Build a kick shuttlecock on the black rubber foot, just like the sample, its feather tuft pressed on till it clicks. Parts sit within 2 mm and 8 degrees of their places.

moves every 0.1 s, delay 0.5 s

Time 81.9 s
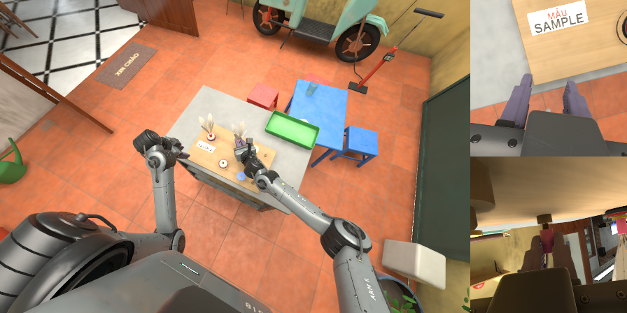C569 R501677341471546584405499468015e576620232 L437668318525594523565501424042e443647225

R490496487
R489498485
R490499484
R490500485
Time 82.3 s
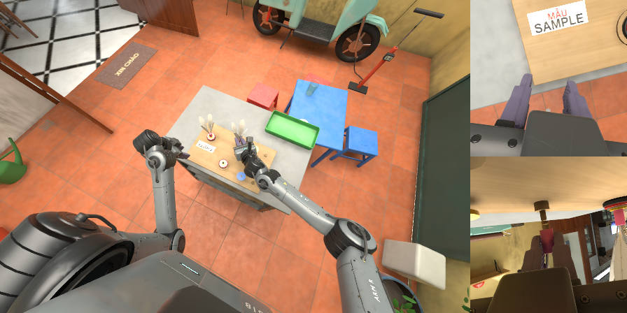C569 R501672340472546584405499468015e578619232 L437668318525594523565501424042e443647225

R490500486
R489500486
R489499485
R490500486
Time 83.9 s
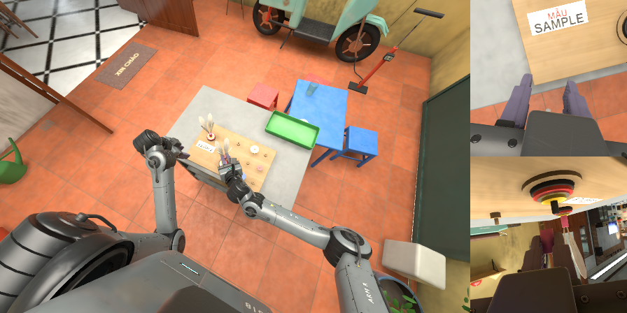C569 R484670315472546584405499468015e577624226 L437668318525594523565501424042e443647225

hold
hold
hold
R500501500
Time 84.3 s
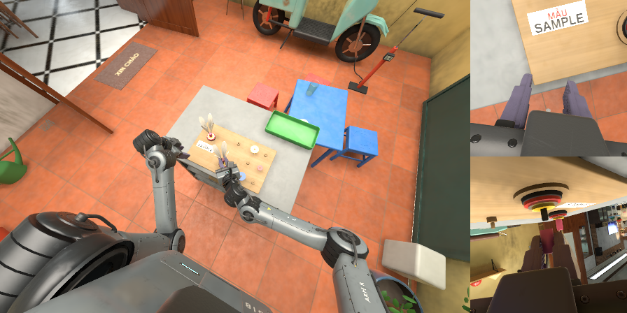C569 R482671312472546584405499468015e576625226 L437668318525594523565501424042e443647225

R500502500
R500503500
R501504500
R500504500
hold
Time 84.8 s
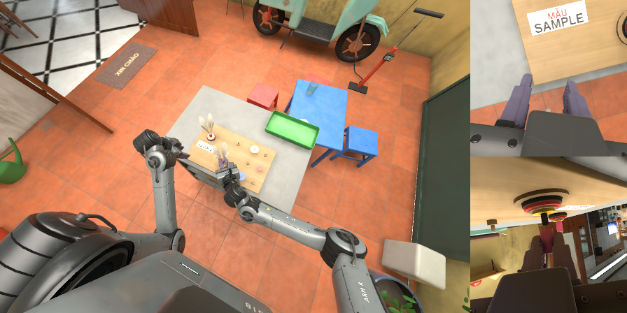C569 R482672312472546584405499468015e575625226 L437668318525594523565501424042e443647225

R500502500
R500503500
hold
R499502500
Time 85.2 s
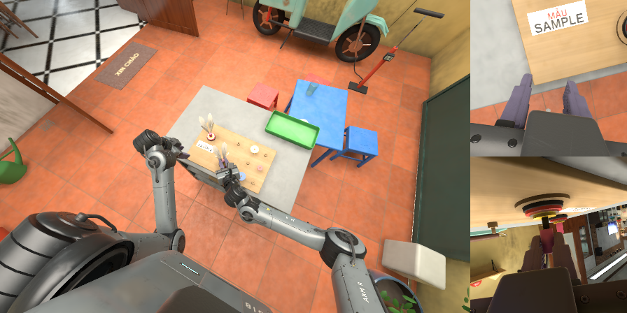C569 R482674312471546584405499468015e575625226 L437668318525594523565501424042e443647225

R499503500
R500503500
R500502501
R500502501
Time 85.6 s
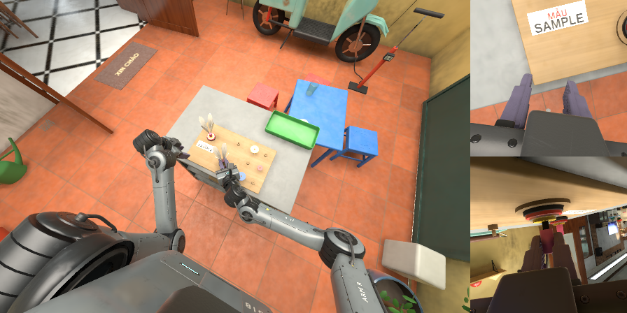C569 R482675312472546584405499468015e575626226 L438668318525594523565501424042e443647225

R500502500
R500502500
R500502500
R500502500
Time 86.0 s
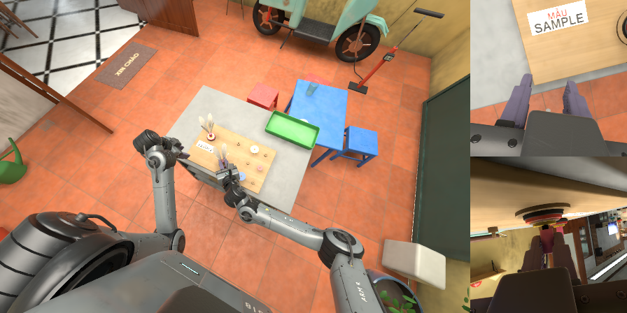C569 R482676312472546584405499468015e574626226 L438668318525594523565501424042e443647225

hold
R500502500500500500500
hold
hold
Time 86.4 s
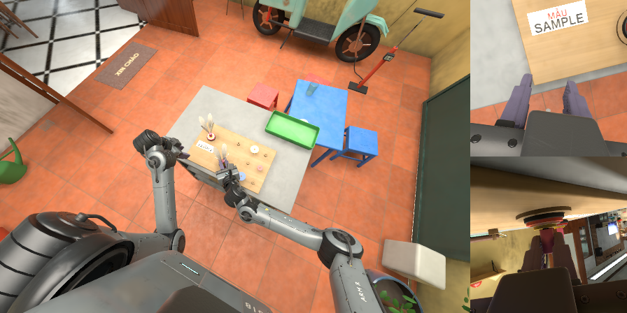C569 R482677312471546584405499468015e574626225 L437668318525594523565501424042e443647225

R500503500
R500504500
R500505500
R500506500
hold
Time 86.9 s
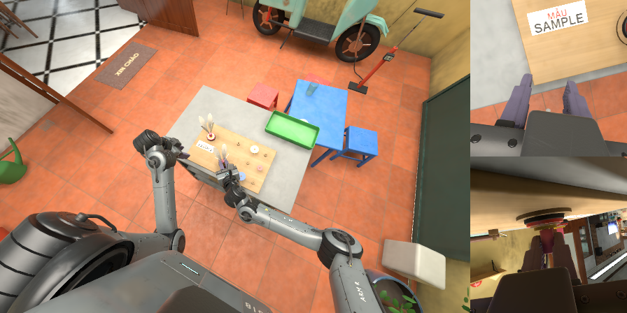C569 R482677312471545584405499468015e574626225 L438668318525594523565501424042e443647225

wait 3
R500505500
R501504500
R500503500
R500502500
R500501500
hold
hold
R500500500
R500499500
R500498500
R500497500
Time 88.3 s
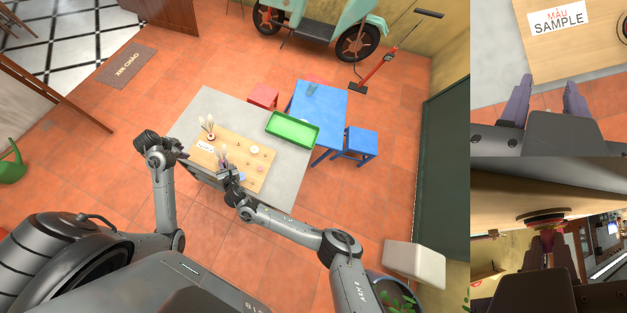C569 R482677312471545584405499468015e574626225 L437668318525594523565501424042e443647225

hold
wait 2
R500501500
hold
R500502500
